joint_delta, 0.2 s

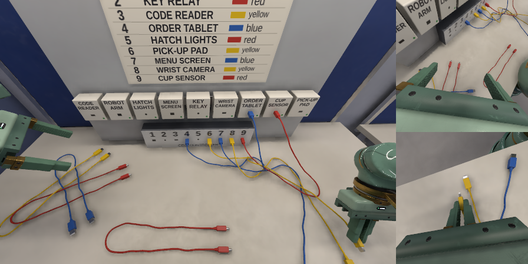R joints 71 91 -86 123 133 -114 -105, 235 -417 45, -50 6 -87, 11 99 0, 9. L joints 102 91 -86 122 137 -74 -17, 424 316 216, 29 -57 -77, -89 -45 0, 110. Torso joints 283. Base. Head -3 44. Camera 170 -4 502, 72 -4 -70, -5 -100 0

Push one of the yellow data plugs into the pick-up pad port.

R505512514477538515544491 B500500500
